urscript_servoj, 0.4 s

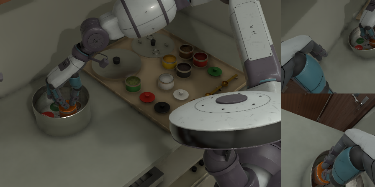R joints -9 136 42 108 123 -33 -10, 743 -143 120, 0 0 -100, 62 79 0, 2, tips 22 41 153, 31 61 154, 5 66 155. L joints 116 33 -43 94 76 -95 7, 806 106 264, 0 1 -100, -71 70 0, 119, tips 21 14 152, 30 -130 154, 6 -130 154. Torso joints 280. Base. Camera 22 596 1047, 38 -64 -66, -86 -51 0
servoj([-0.1574, 2.3739, 0.7313, 1.8900, 2.1446, -0.5712, -0.1767]) # right
rq_move(250) # right
set_thumb([0.022, 0.041, 0.153]) # right
set_index([0.031, 0.061, 0.154]) # right
set_middle([0.005, 0.066, 0.155]) # right
servoj([2.0191, 0.5706, -0.7444, 1.6326, 1.3221, -1.6615, 0.1149]) # left
rq_move(0) # left
set_thumb([0.021, 0.014, 0.152]) # left
set_index([0.030, -0.130, 0.154]) # left
set_middle([0.006, -0.130, 0.154]) # left
set_torso([0.280])
set_base([0.000, 0.000, 0.0000])

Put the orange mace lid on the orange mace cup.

servoj([-0.1642, 2.3755, 0.7226, 1.8981, 2.1311, -0.5529, -0.1690]) # right
rq_move(255) # right
set_thumb([0.021, 0.060, 0.147]) # right
set_index([0.029, 0.052, 0.150]) # right
set_middle([0.007, 0.055, 0.149]) # right
